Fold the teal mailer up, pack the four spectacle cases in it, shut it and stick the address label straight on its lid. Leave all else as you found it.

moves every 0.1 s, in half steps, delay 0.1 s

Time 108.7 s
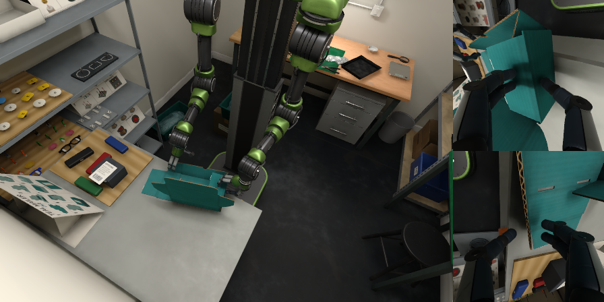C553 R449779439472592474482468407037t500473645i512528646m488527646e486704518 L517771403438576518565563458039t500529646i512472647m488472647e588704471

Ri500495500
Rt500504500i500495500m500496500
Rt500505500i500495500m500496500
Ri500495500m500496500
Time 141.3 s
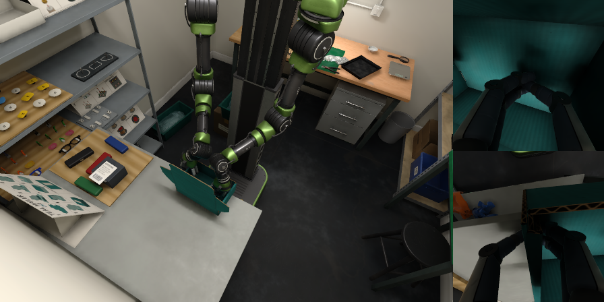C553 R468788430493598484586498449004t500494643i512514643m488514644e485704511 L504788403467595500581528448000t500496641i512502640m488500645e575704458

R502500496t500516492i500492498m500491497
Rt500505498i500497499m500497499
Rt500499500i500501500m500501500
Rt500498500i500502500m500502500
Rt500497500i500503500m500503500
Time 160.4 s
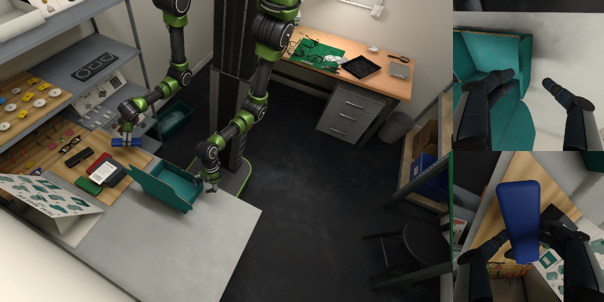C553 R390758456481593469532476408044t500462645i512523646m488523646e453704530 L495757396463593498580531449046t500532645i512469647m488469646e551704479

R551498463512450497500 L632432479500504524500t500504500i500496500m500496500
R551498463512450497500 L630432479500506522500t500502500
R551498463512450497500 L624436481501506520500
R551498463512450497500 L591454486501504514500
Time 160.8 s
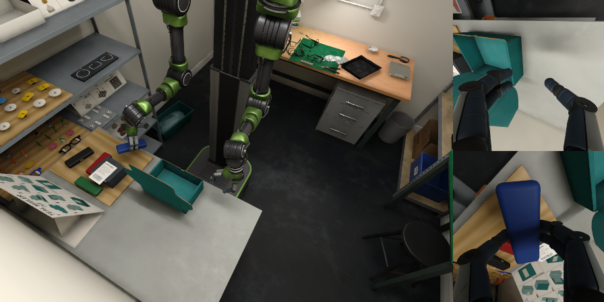C553 R398758450490595471555481419044t500462645i512523646m488523646e452704529 L515747393451587500574542448053t500536645i512465646m488465646e552704484

R553498462512450497500 L553474494499502508500
R557498460510452497500 L522488500
R561500458510456499500
R565500454510460499500
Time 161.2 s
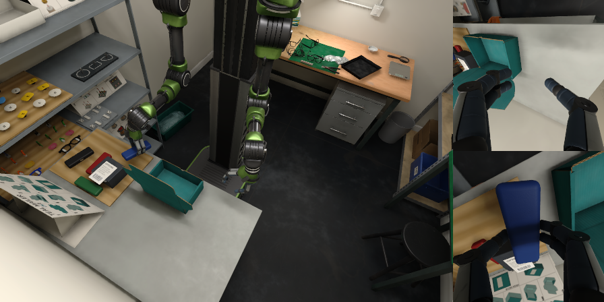C553 R407758444499597476574485435044t500462645i512523646m488523646e451704526 L524742391447585501571545447053t500536645i512465646m488465646e551704484

R572500451508464499500
R582502446506470498500
R592504440504476498500
R605504431504484498500
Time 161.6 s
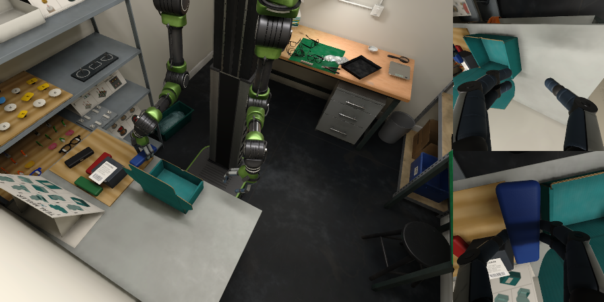C553 R418758435503598481585487450044t500462645i512523646m488523646e451704520 L524742391447585501571545447053t500536645i512465646m488465646e551704484

R615506426
R624506423
R626508421
R628508419
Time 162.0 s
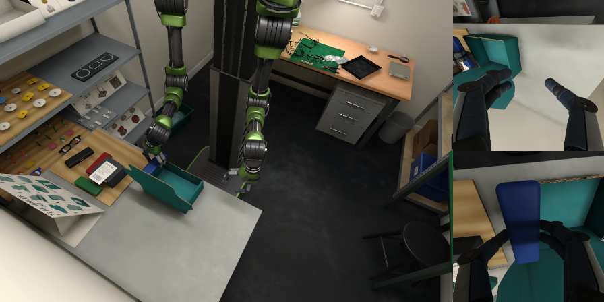C553 R438760422505598483588488454044t500462645i512523646m488523646e453702510 L524742391447585501572545447053t500536645i512465646m488465646e551704484

R628506419
R628506419
R622506424
R590504446
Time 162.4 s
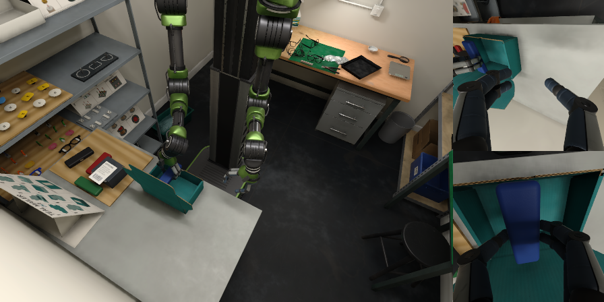C553 R455761410505598483588488454044t500462645i512523646m488523646e458697495 L524742391447585501572545447053t500536645i512465646m488465646e552704484

hold
hold
hold
hold
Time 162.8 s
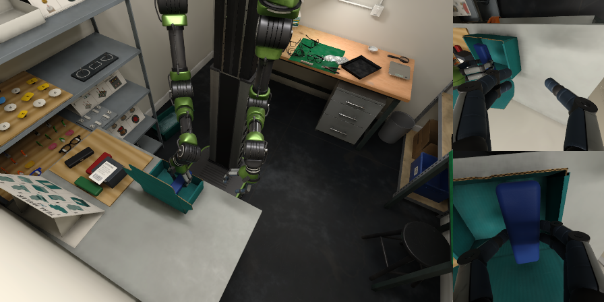C553 R464762404505598483588488454044t500462645i512523646m488523646e461695490 L524742391447585501571545447053t500536645i512465646m488465646e552704484

hold
hold
hold
R498498502
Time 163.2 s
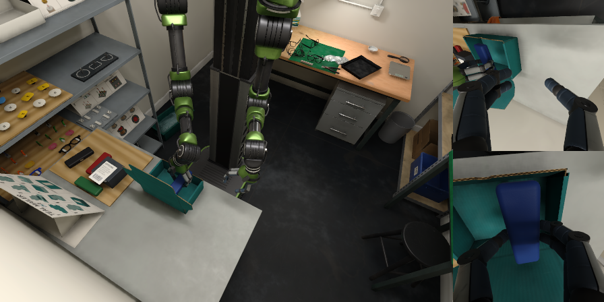C553 R464762404505598483588488454044t500462645i512523646m488523646e461695490 L524742391447585501571545447053t500536645i512465646m488465646e551704484

L498498504
hold
R498498504
hold
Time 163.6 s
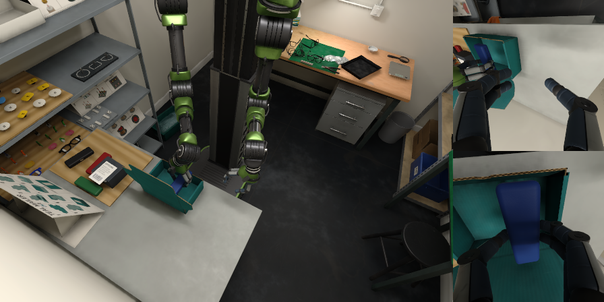C553 R464762404505598483588487454044t500462645i512523646m488523646e461695490 L524742391447585501571545447053t500536645i512465646m488465646e552704484

hold
hold
R494536500498500500500
R488574499496500502500
R488606499
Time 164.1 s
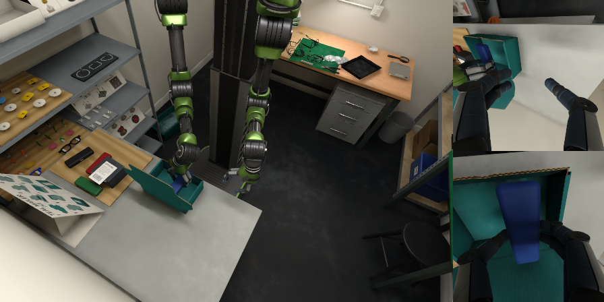C553 R463768404505598482588488454044t500462645i512523646m488523646e461695490 L524742391447585501571545447053t500536645i512465646m488465646e552704484

R490612499
R496598500498498500500
R498578504
R500548504
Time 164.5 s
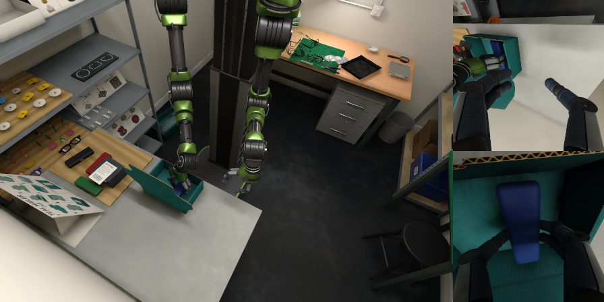C553 R462784404505598482588487455044t500462645i512523646m488523646e461692485 L524742391447585501571545447053t500536645i512465646m488465646e552704484

Rt500521496i500484495m500484495
Rt500507499i500494499m500494499
Rt500499500i500501500m500501500
Rt500498500i500502500m500502500
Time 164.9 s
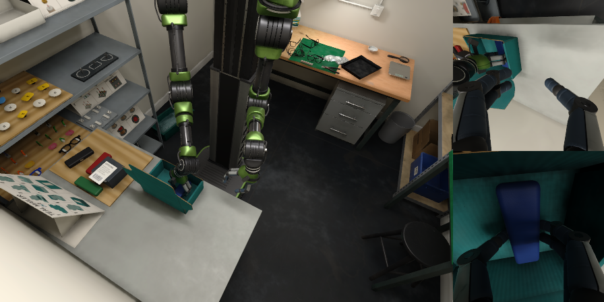C553 R462786404505598481588487455046t500460645i512524647m488524646e462691483 L524742391447585501571545447053t500536645i512465646m488465646e552704484

Rt500497500i500503500m500503500
Rt500497500i500504500m500504500
Rt500492500i500515500m500515500
Rt500494501
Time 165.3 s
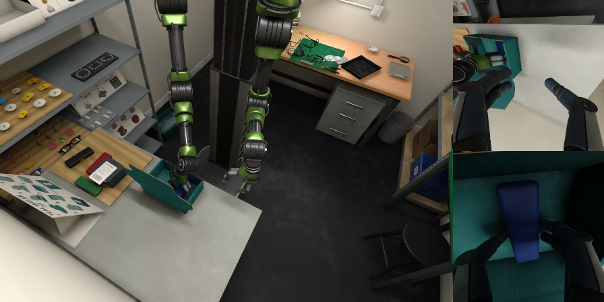C553 R462786404505598481588487455057t500456645i512530647m488530647e462691483 L524742391447585501571545447053t500536645i512465646m488465646e552704484

Rt500498501
Rt500504500
Rt500505500
Rt500504500
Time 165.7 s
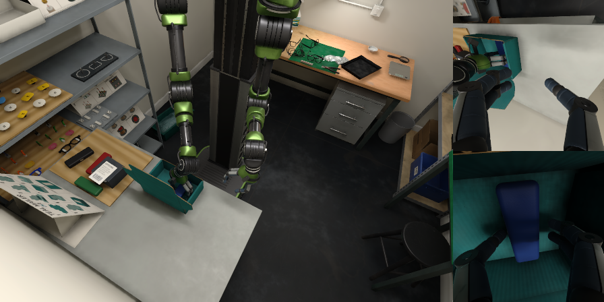C553 R462786404505598481588487455066t500457645i512540647m488540646e462691483 L524742391447585501571545447053t500536645i512465646m488465646e552704484

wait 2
R496494504
R492484505
R489448507
R491406507
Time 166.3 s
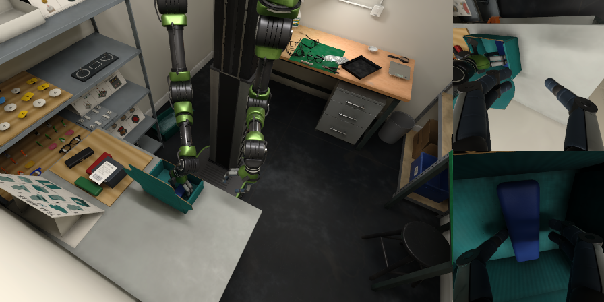C553 R461783404505598481588487455065t500458646i512540647m488540646e461692485 L524742391447585501571545447053t500536645i512465646m488465646e552704484

R489378513
R482374521500502500500
R457400537498504502500
R428430553498504504500
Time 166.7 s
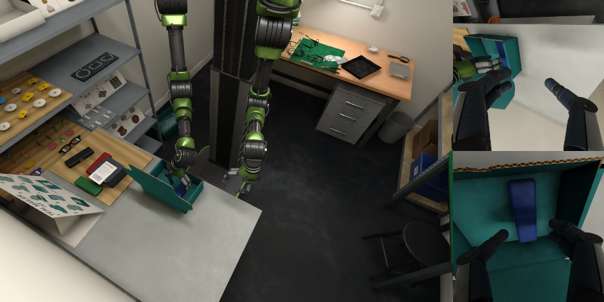C553 R460767406504598481588487455065t500458646i512540647m488540646e459697494 L524742391447585501571545447053t500536645i512465646m488465646e552704484

R399462569498506506500
R382480578497506508500
R374490583497506508500
R370492583497506508500
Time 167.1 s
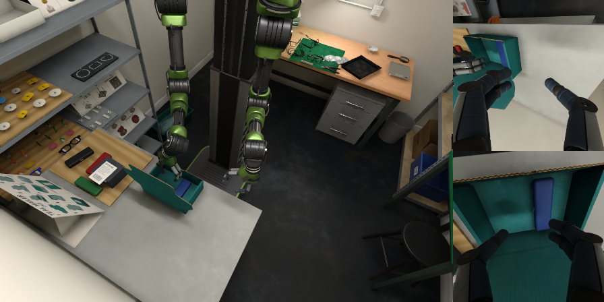C553 R445761416501598479587489452065t500458646i512540647m488540646e454701507 L524742391447585501571545447053t500536645i512465646m488465646e552704484

R372492583495506508500
R372494583495506510500
R372494583495508510500
R372494583497508510500t500501500i500499500m500499500
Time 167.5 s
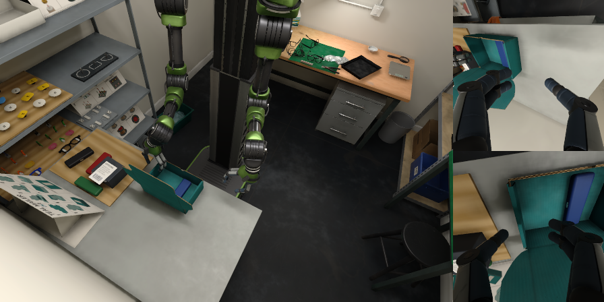C553 R425760429497597477586491450065t500458646i512540647m488540646e452704520 L524742391447585501571545447053t500536645i512465646m488465646e552704484

R372494583497508510500i500499500m500499500
R372494583497506510500i500499500m500499500
R372494583495506510500i500501500m500500501
R370494581495506510500i500501500m500501500
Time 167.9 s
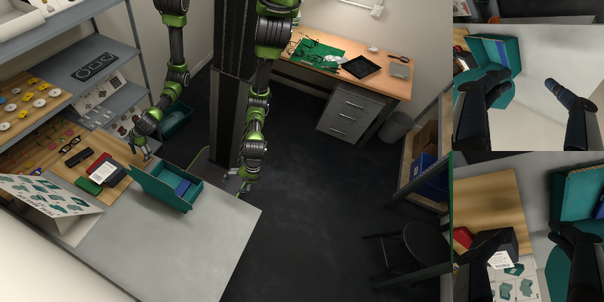C553 R402759443491597475584494447064t500459646i512540647m488540647e452704528 L523742391447585501571545447053t500536645i512465646m488465646e552704484

R370496577497506508500
R369498567497508508500
R366502553497508508500
R363504538497508508500
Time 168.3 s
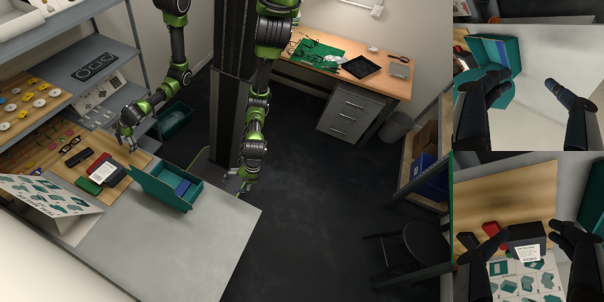C553 R384758453488596474583496444065t500459646i512541647m488541647e452704529 L524742391447585501571545447053t500536645i512465646m488465646e552704484

R358506524497508508500m500499500
R355508512497508508500
R352510500
R350510489500506506500
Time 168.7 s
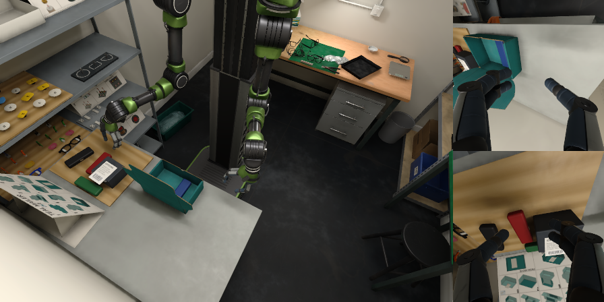C553 R362760457484595473581497441065t500459646i512541647m488540647e444703522 L523742391447585501571545447053t500536645i512465646m488465646e552704484

R349510483500508506500
R349512481498508506500
R349512481498508506500
R357510484498508504500
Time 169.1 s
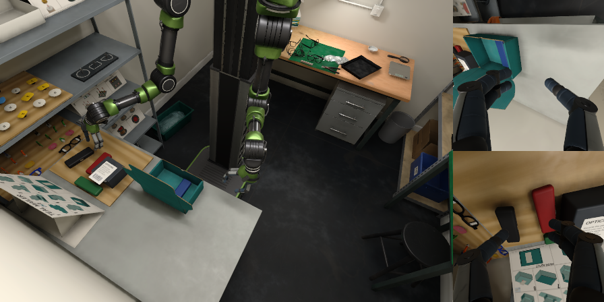C553 R338762455481595474579499438064t500459646i512541647m488540647e428699511 L523742391447585501571545447053t500536645i512465646m488465646e552704484

R397506489
R442500492
R478498496
hold
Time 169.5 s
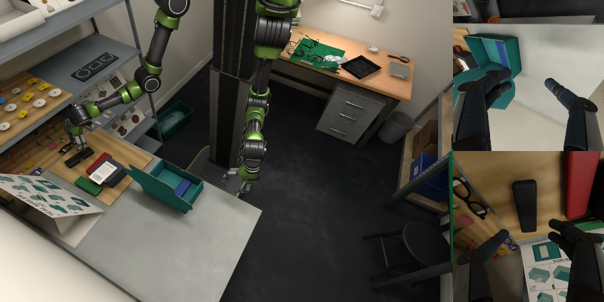C553 R322763453479594474577499436064t500459646i512541647m488540647e417693506 L523742391447585501572545447053t500536645i512465646m488465646e552704484

R500496500500500502500
hold
R502504500
R502534500
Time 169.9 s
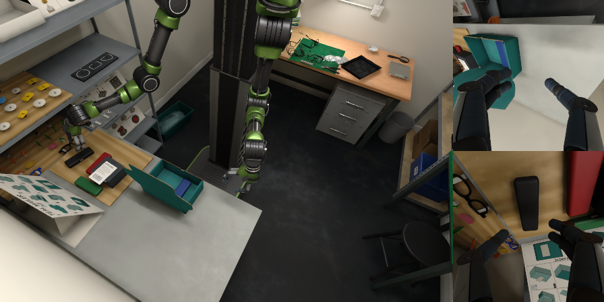C553 R322763453478594474577500436064t500459646i512541647m488540647e417693505 L523742391447585501571545447053t500536645i512465646m488465646e552704484

R502568498
R504590498
R504594498
R504584500
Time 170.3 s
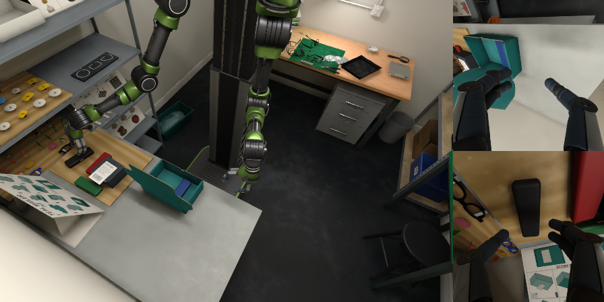C553 R322775453478594474577500436064t500459646i512541647m488540647e413691503 L523742391447585501572545447053t500536645i512465646m488465646e552704484

R504568500
R504544502
hold
hold
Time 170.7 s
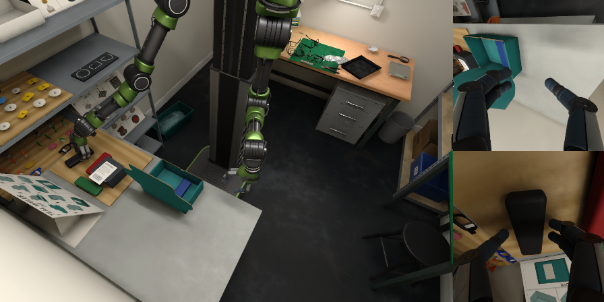C553 R322784453478594474577500436064t500459646i512541647m488540647e408686499 L523742391447585501572545447053t500536645i512465646m488465646e552704484

hold
R502498502
Rt500504500i500496500m500496500
Rt500505500i500495500m500495500
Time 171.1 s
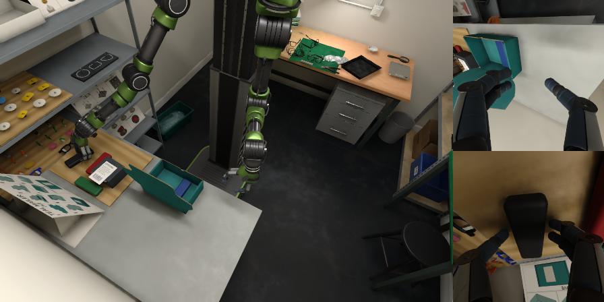C553 R322785453478594474577500436061t500460646i512539647m488538647e408686499 L523742391447585501572545447053t500536645i512465646m488465646e552704484

Rt500505500i500495500m500495500
Rt500505500i500495500m500495500
Rt500505500i500495500m500495500
Rt500505500i500495500m500495500
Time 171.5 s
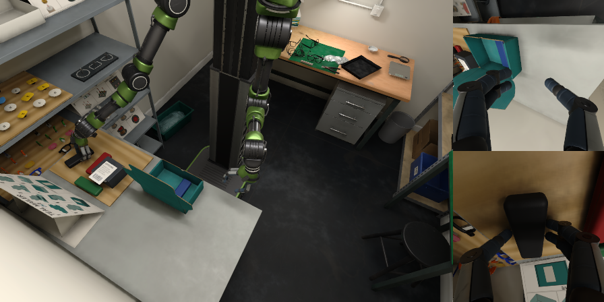C553 R322785453478594474577500436051t500466646i512535647m488533647e407686499 L523742391447585501572545447053t500536645i512465646m488465646e552704484

Rt500505500i500495500m500495500
Rt500501500i500495500m500499500
R502492502t500501500i500499500m500499500
R504466502t500512497i500492498m500491498
R506434504t500522493i500485496m500484496
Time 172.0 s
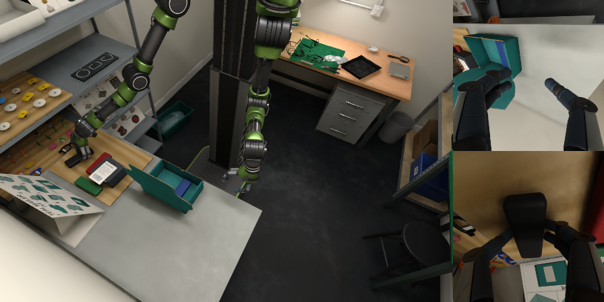C553 R322783453478594474577500436045t500469645i512531647m488531647e408687499 L523742391447585501572545447053t500536645i512465646m488465646e552704484

R513406509t500528490i500479494m500478494
R521394516
R527390518i500478494m500477494
R527396518
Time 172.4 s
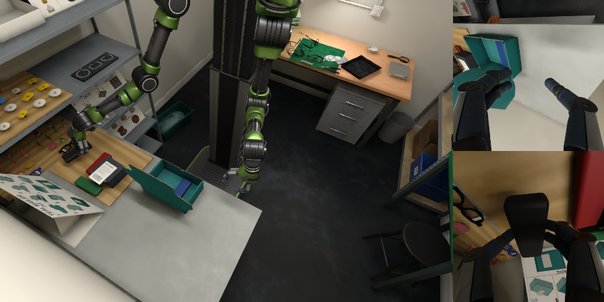C553 R324769455478594474577500436044t500470645i512531646m488531647e418694506 L523742391447585501572545447053t500536645i512465646m488465646e552704484

R521424514
hold
hold
hold
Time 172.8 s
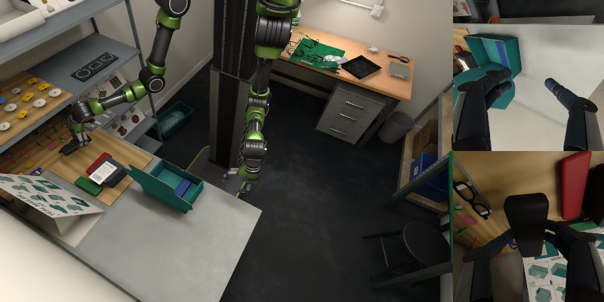C553 R327760456478594474577500436044t500470645i512531646m488531647e422696509 L523742391447585501572545447053t500536645i512465646m488465646e552704484

R502496502
hold
hold
R547492509498496500500
R591488514498494500500
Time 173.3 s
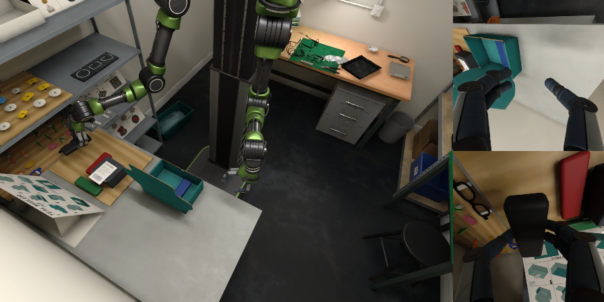C553 R327759456478594474577500436044t500470645i512531646m488531647e423697510 L523742391447585501572545447053t500536645i512465646m488465646e552704484

R631484521498492500500
R647482522498492502500
R651482519498492500500
R649486513498490500500
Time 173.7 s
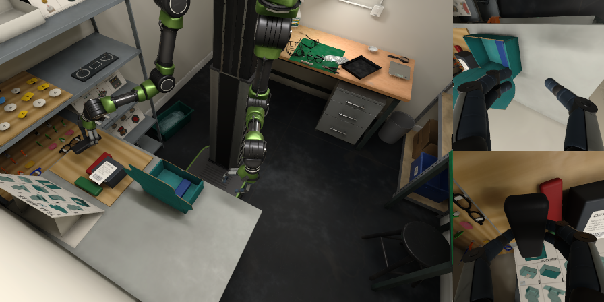C553 R346757459479594472579499439044t500470645i512531646m488531647e440703520 L523742391447585501572545447053t500536645i512465646m488465646e552704484

R648490504498490500500
R647494494498490500500
R646496482498490498500
R644498470498490498500
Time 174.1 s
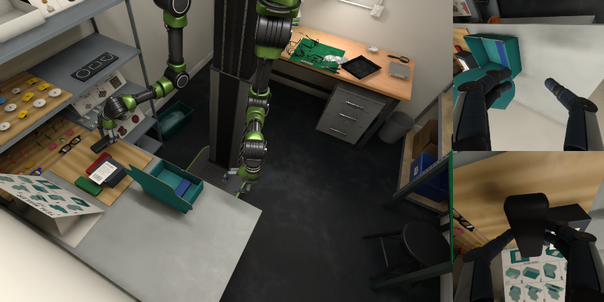C553 R369756458480593470582499443044t500470645i512531646m488531647e453704531 L523742391447585501572545447053t500536645i512465646m488465646e552704484

R643500460498488498500
R642504452498488498500
R642504448498488498500
R640506444498490498500
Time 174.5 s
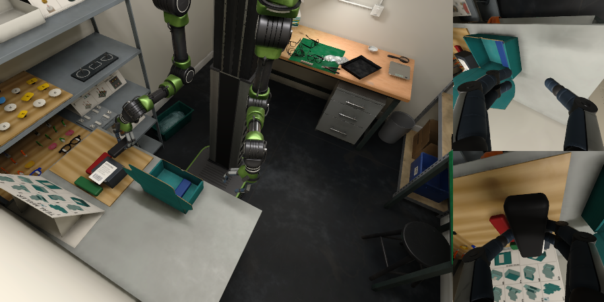C553 R391756452482593469585499448044t500470645i512531646m488531647e456704537 L523742391447585501571545447053t500536645i512465646m488465646e552704484

R639508438496490498500
R637510433
R633512427498494500500
R630512421
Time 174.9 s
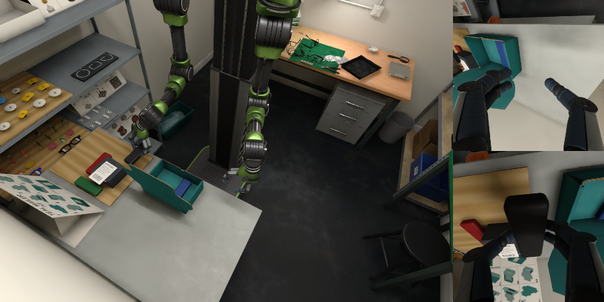C553 R412757442484593467588498452044t500470645i512531646m488531647e454704536 L523742391447585501572545447053t500536645i512465646m488465646e552704484

R628514415
R624516413
R620518412
R612526420
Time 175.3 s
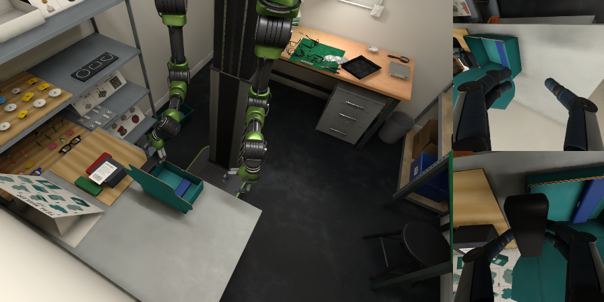C553 R432760429484593466588499453044t500470645i512531646m488531647e454704523 L523742391447585501572545447053t500536645i512465646m488465646e551704484

R583550436
R551576457
R522600477
R509608491
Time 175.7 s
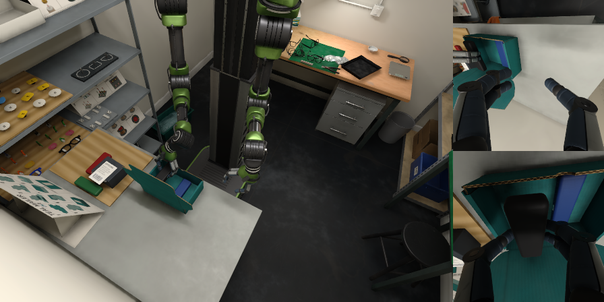C553 R444768418484593467588499453044t500470645i512531646m488531647e456702512 L524742391447585501571545447053t500536645i512465646m488465646e552704484

R502598500
R500576502
R500548504
R500524502t500519495i500483496m500482496
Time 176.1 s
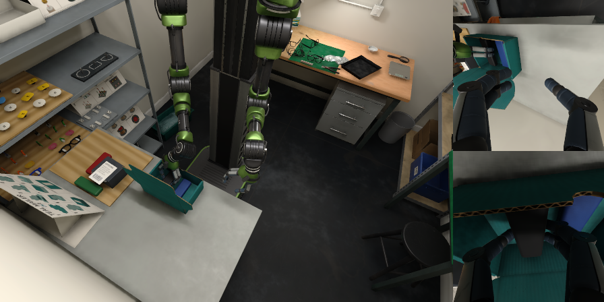C553 R445783417484593467588498453044t500470645i512531646m488531647e457701508 L524742391447585501572545447053t500536645i512465646m488465646e552704484

Rt500507499i500494499m500494499
Rt500499500i500501500m500501500
Rt500498500i500502500m500502500
Rt500497500i500503500m500503500
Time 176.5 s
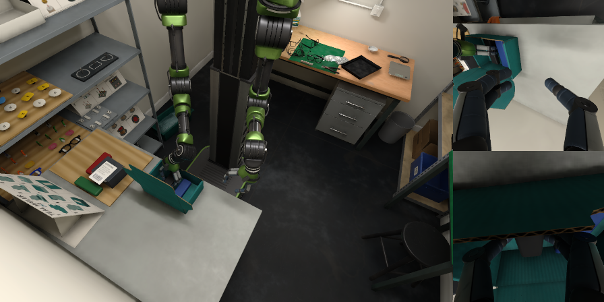C553 R445786417484593466588498453047t500468645i512533647m488533647e457701507 L524742391447585501571545447053t500536645i512465646m488465646e552704484

Rt500497500i500504500m500504500
Rt500492500i500507500m500507500
Ri500505500
hold
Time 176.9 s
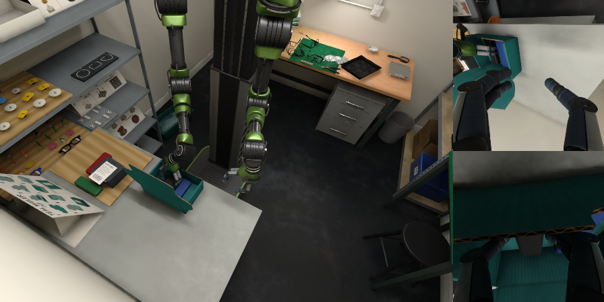C553 R445785417484593466588498453058t500463645i512537647m488538647e457701507 L524742391447585501571545447053t500536645i512465646m488465646e552704484

Rm500501500
hold
Ri500501500
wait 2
R500494502
R500484502
R502450502
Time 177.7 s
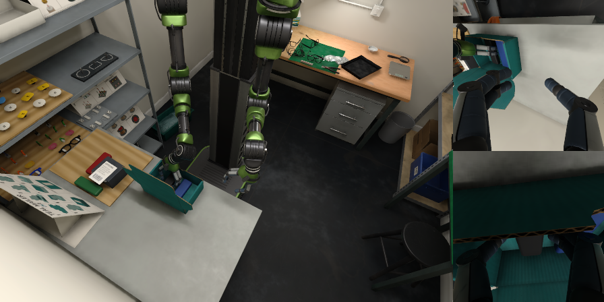C553 R445785417484593466588498453063t500459645i512539647m488540647e457701508 L524742391447585501571545447053t500536645i512465646m488465646e552704484

R502412502
R500384506
R489376515500500498500
R464398534502498496500
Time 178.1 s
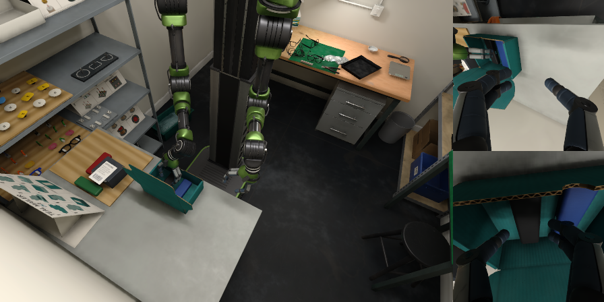C553 R445772418484593466588498453063t500459645i512539647m488540647e456702513 L524742391447585501571545447053t500536645i512465646m488465646e552704484

R434428550506498494500
R407458566508496495500
R390478574509496493500
R382488580509496493500
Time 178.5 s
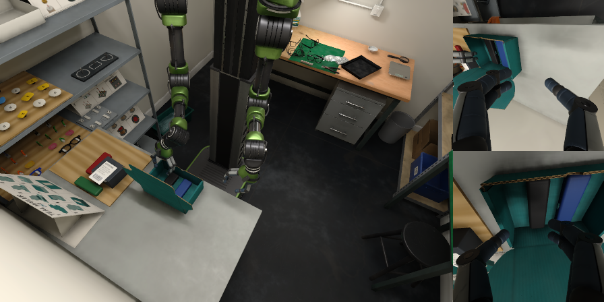C553 R433761426489595469589496455063t500459645i512539647m488540647e453704522 L524742391447585501571545447053t500536645i512465646m488465646e552704484

R378492582509496493500
R378494584511496493500
R376494583511496493500
R378496584511496493500
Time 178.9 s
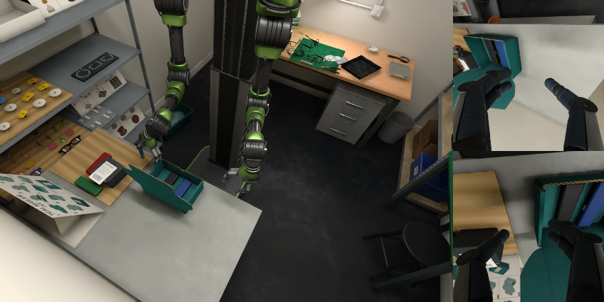C553 R416760438494596473590494456063t500459645i512539647m488540647e453704530 L523742391447585501571545447053t500536645i512465646m488465646e552704484

R376496581511496493500m500499500
R376498579510498495500
R374498575508498495500
R371502565506498496500
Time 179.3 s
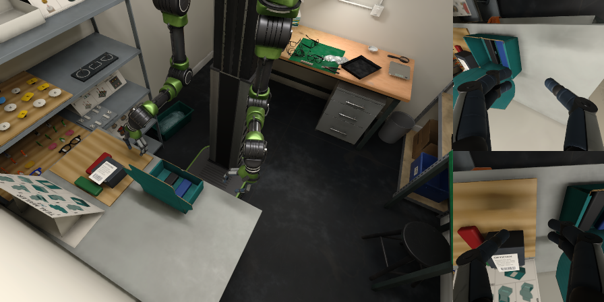C553 R397760450499598479590492458063t500459645i512539647m488539647e454704531 L523742391447585501571545447053t500536645i512465646m488465646e552704484

R368508555506498496500
R365516543
R361522534
R360526526
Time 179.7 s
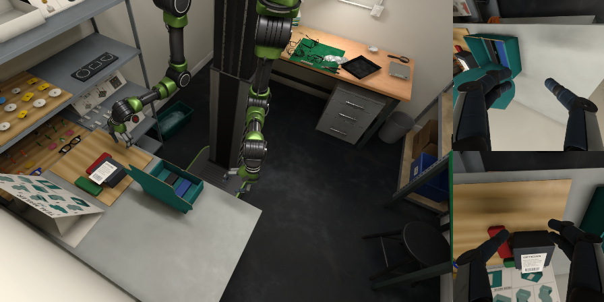C553 R377761459502598481591491459063t500459645i512539647m488539647e448704525 L523742391447585501571545447053t500536645i512465646m488465646e552704484

R364526519
R401520513
R443510508
hold
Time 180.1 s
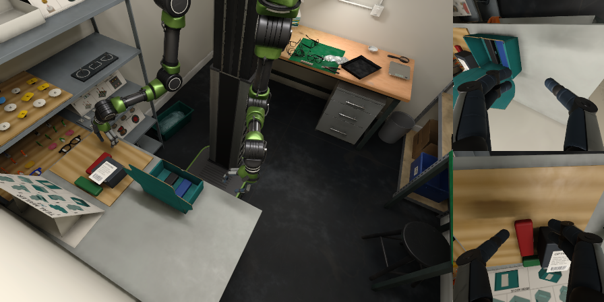C553 R357765462502598482591491459063t500459645i512539647m488539647e439702519 L523742391447585501572545447053t500536645i512465646m488465646e552704484

hold
hold
hold
hold
